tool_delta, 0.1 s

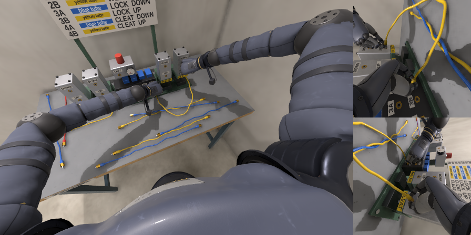R 46 464 596, -17 74 65, -97 0 -25, 3, tips 9 35 123, 16 59 126, 7 45 63, -10 43 56, -22 41 50. L -136 548 518, -29 75 60, -90 0 -44, 0, tips 16 -36 123, 16 -57 124, 7 -45 63, -10 -43 56, -22 -42 51. Base. Camera 601, 0 85 52, 100 0 0

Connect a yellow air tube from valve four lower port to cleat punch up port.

R500500498500500500497t503509497i501490497m500500500r500500500l500500500 L503499495500500500499t504474488i505524488m500500500r500500500l501501500 B500500500
